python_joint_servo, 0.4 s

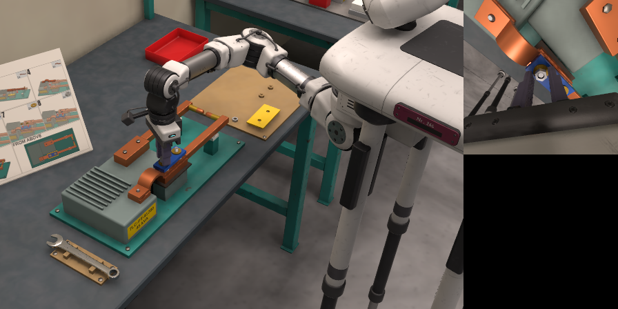R joints 11 97 -78 108 -79 98 -151, 573 325 992, 0 0 -100, 94 -33 0, 24. Torso joints 623. Base. Camera -378 1173 2044, 50 -59 -63, -73 -68 5
arm.servo_j([0.186, 1.694, -1.369, 1.892, -1.387, 1.718, -2.638])
arm.gripper.move(0.024)
torso.move(0.623)
base.move(0.000, 0.000, 0.000)

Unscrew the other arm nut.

arm.servo_j([0.192, 1.731, -1.395, 1.890, -1.358, 1.682, -2.112])
